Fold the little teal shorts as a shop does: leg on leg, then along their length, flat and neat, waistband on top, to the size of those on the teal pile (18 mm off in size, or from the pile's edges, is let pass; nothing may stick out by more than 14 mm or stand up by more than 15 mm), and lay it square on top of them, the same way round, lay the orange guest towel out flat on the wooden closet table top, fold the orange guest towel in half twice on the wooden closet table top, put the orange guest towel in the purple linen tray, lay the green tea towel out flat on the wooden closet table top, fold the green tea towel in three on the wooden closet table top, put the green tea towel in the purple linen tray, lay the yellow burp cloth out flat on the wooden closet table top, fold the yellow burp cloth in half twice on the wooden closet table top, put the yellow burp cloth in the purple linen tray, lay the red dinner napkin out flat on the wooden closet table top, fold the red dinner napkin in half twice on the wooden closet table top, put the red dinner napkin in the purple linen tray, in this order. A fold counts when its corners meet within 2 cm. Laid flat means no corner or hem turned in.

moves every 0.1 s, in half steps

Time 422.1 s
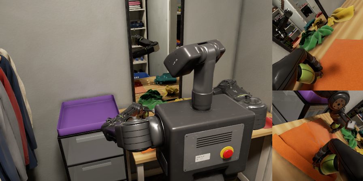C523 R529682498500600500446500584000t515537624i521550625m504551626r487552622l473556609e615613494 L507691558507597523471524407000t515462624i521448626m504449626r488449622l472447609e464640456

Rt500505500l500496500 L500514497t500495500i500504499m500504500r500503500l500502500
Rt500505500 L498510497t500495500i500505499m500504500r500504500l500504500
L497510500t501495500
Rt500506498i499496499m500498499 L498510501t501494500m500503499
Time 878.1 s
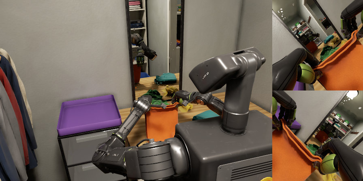C523 R551646522472586543454449572002t516539624i522557625m503555625r487551622l472553609e635650446 L511646513507586551489551415002t514462624i520445626m504445625r487452622l473451609e462645411

R500518510504500502500 L496518508504500499500
R500520510504500502500 L496522508504500499500
R500520510 L498522507
R500518507503502500500 L496518505503500500500
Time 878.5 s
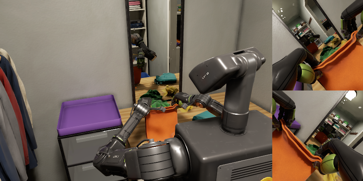C523 R551650524471585545454447571002t516539624i522557625m503555625r487551622l472553609e634652445 L511650516508585553489553416002t514462624i520445626m504445625r487452622l473451609e463647410

R501514504 L496514505
R502508503501500502500 L498508501503498500500
R503500500
L499498498
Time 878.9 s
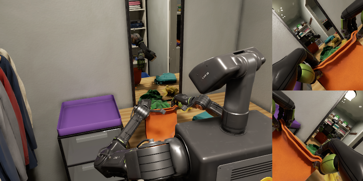C523 R550653525471584546455446571002t516539624i522557625m503555625r487551622l472553609e634653444 L511653516507584554489554417002t514462624i520445626m504445625r487452622l473451609e464649409

hold
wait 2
R502502503 L498502501
R501508509503500500500 L499506506
R501514512 L497512510503500500500
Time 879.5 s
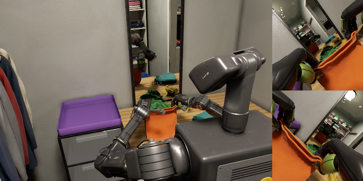C523 R550653526471584546455445570002t516539624i522557625m503555625r487551622l472553609e634653444 L511653517507584554489555417002t514462624i520445626m504445625r487452622l473451609e464649410

R501518514504502502500 L497518512
R499520513 L495520511504500499500
R499520508502500503500 L496520508
R498518504504500502500e500504497 L495520504504500499500
